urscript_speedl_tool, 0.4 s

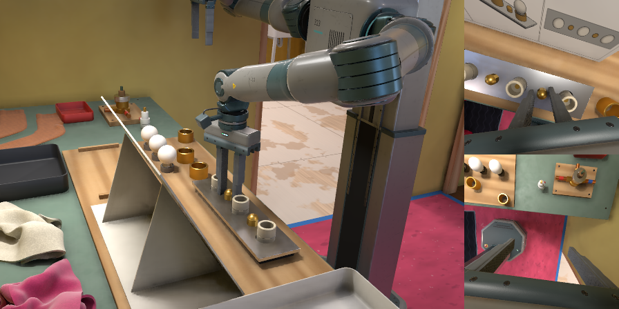R -94 264 1657, 0 100 0, -39 0 92, 128. L 16 513 989, 0 100 0, -77 0 64, 34. Base. Camera 567, 2 39 92, 100 -4 0

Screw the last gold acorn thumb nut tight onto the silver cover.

speedl(in_tool([0.000, 0.000, 0.000, 0.00, 0.00, 0.00]), a=5) # right
rq_move(0) # right
speedl(in_tool([-0.001, 0.001, -0.001, 0.00, 0.00, -2.09]), a=5) # left
rq_move(187) # left
set_base([0.000, 0.000, 0.000])
